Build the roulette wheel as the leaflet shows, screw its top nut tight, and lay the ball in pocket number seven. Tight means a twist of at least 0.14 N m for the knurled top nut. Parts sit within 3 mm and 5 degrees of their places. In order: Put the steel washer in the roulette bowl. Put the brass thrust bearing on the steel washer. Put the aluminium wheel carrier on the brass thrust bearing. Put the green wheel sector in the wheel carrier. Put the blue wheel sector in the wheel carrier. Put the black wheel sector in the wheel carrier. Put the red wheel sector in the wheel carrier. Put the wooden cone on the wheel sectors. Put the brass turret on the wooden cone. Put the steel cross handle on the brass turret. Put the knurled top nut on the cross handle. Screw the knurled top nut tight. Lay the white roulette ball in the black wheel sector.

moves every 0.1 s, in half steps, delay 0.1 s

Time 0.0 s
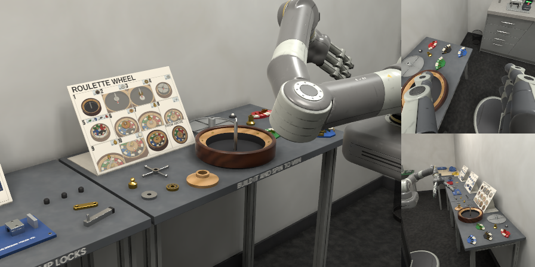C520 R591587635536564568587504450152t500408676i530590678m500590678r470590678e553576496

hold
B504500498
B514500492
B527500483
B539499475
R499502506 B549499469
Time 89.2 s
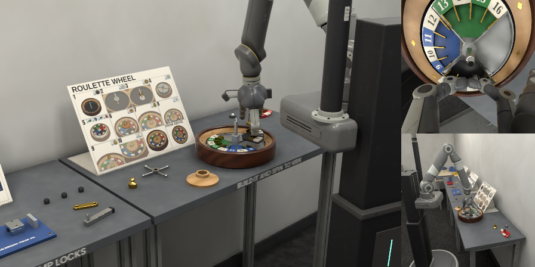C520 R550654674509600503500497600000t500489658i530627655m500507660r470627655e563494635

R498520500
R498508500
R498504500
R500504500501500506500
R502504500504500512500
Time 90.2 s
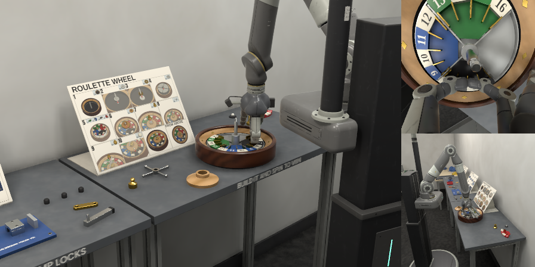C520 R550659674500600505501495600000t500489658i530627655m500507660r470627655e565496643

R499500496500508500500
hold
hold
hold
Rt500493501i500498502m500509500r500498502
Rt500492501m500510500
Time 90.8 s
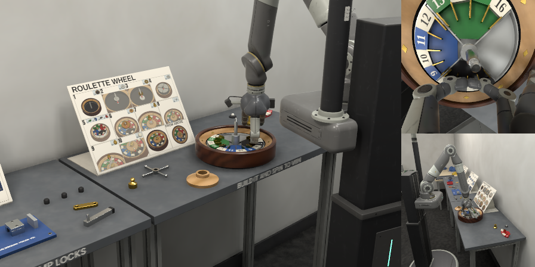C520 R550660673500600505506495600000t500489658i530627655m500507660r470627655e564497642

hold
Rt500495500
R502500498
hold
hold
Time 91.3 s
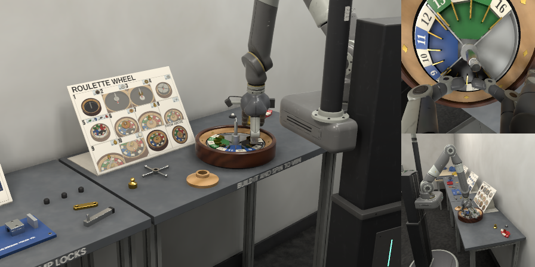C520 R550659673500600505505495600012t500481658i530625657m500517660r470625657e564496642

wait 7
R500484500t500499501
R501466506500502500500
R506460527500506500500t500500501
R511462557500510500500t500501500
R516476589500514500500
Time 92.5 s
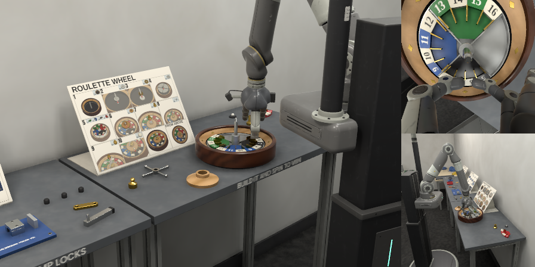C520 R551654675500600505508495600013t500480658i530625657m500517660r470625657e568493639

R519490608498518500500
R520500618498520500500
R520502618500520500500
R520504616502520500500
R520504616502520500500
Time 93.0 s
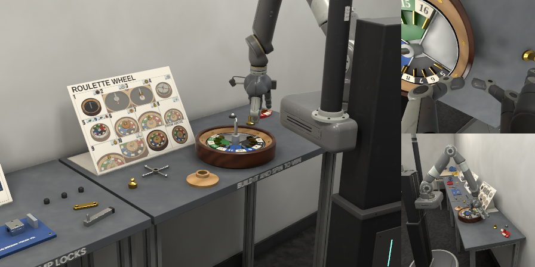C520 R555651704501600504524496597013t500481658i530625657m500517660r470625657e571498650

R520506618500520500500
R520506618500520500500
R520508618502520500500
R520508616502520500500
R520506616502522502500
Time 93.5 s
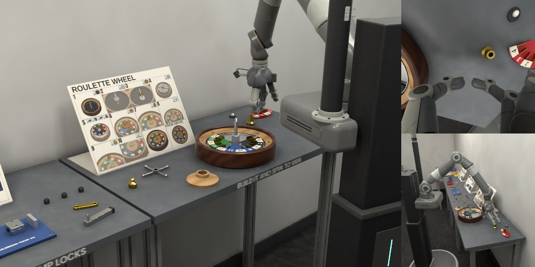C520 R561652737502600503543496590013t500481658i530625657m500517660r470625657e570512667

R520506618502520502500
R520508616502520500500
R519512610504520499500
R515520597504516501500
R514526577502512502500
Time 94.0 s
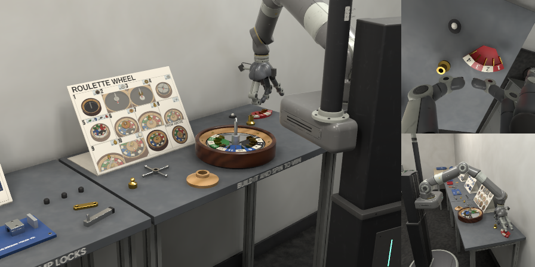C520 R566655769503600502560496580013t500481658i530625657m500517660r470625657e572534683

R507530547502508500500
R501526522
R499514504
hold
hold
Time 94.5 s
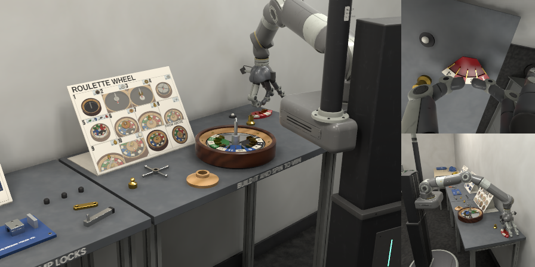C520 R568661780503600503565496576013t500481658i530625657m500517660r470625657e575550689

hold
hold
hold
R500510502
R500520502
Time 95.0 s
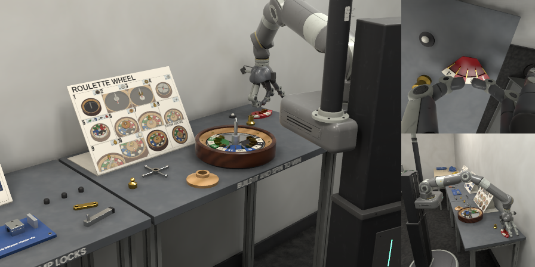C520 R568661780503600503565495576013t500481658i530625657m500517660r470625657e575549689

R500528500
R500530500
R500524500
R500516500
hold
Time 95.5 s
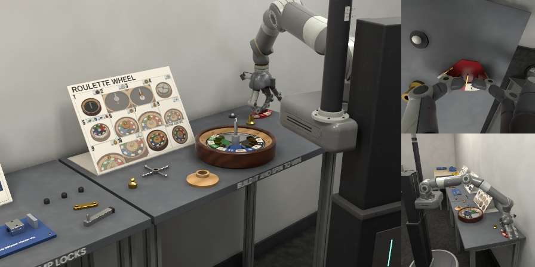C520 R568668780503600503565496576013t500481658i530625657m500517660r470625657e575554690

hold
Rt500503500m500495500
Rt500504500
Rt500504500m500495499
Rt500504500m500494499
Rm500495500
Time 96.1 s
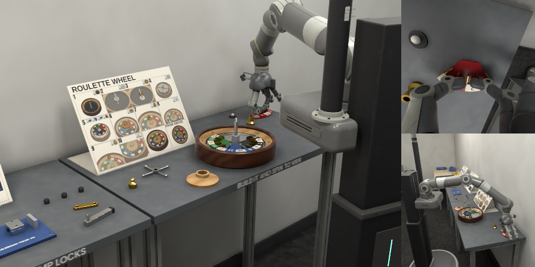C520 R568669780503600503565496576004t500485657i530625657m500513660r470625657e575555691

Rt500503500m500495500
Rt500504500
Rt500501500m500499500
Rt500502498i500499501m500494497r500499501
Rt500507495i500496504m500486491r500496504
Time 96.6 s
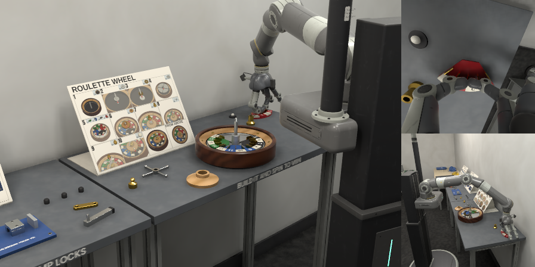C520 R568669780503600503565496576000t500488658i530625657m500508661r470625657e575555691

R500498500t500512492i500492507m500479486r500492507
R500492500t500513492i500491507m500479486r500491507
R500482500i500492507r500492506
R500472500i500492506r500492506
R500468498i500492505m500479485r500492505
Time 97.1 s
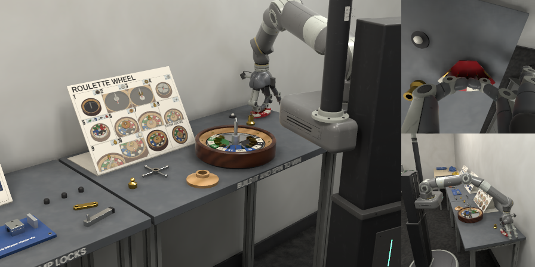C520 R568666780503600503565495576000t500488658i530614666m500507660r470614666e575553690

R500472498t500514491i500492505r500492505
R500480500i500494504r500494504
R500490500i500493504r500493504
Rr500495503
R500498500i500497501r500497501
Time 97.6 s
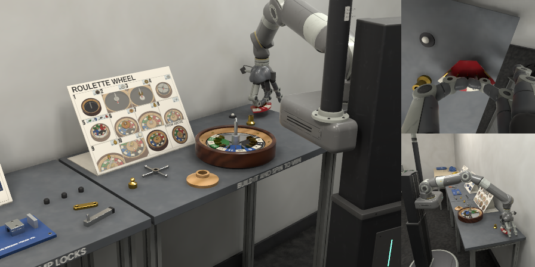C520 R568661780503600503565495576000t500488658i530603673m500507660r470603673e575549689

Ri500497501r500498501
Ri500509495r500508495
Ri500513492r500513492
Ri500512492r500512492
Ri500512491r500512491
Ri500512491r500512491
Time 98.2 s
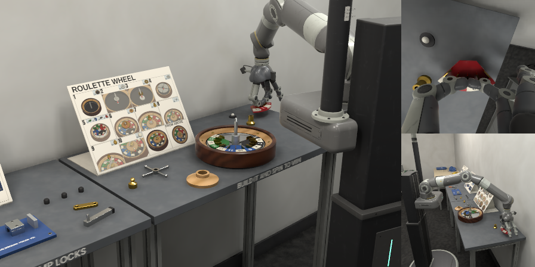C520 R568661780503600503565495576000t500488658i530611667m500507660r470611667e575549689

Ri500510492r500511491
Ri500508493r500508493
hold
Rr500504496
Ri500501499r500504496
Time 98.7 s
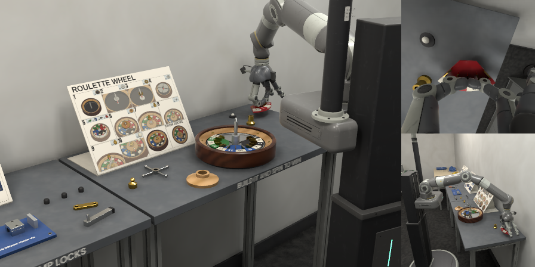C520 R568661780503600503565495576000t500488658i530625656m500507660r470624658e575549689

Rr500504496
hold
Rr500504496
R500498500r500504496
R499486496500498500500
R496470488500492500500
R489458467500478500500
R480454446500462500500
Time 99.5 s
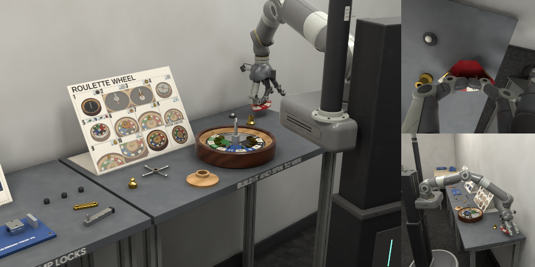C520 R567658779503600503563495578000t500488658i530626655m500507660r470626656e575546688

R472450425500448500500
R468452412500438500500
R467454404498432500500
R465456402498430498500
R465456404498430498500
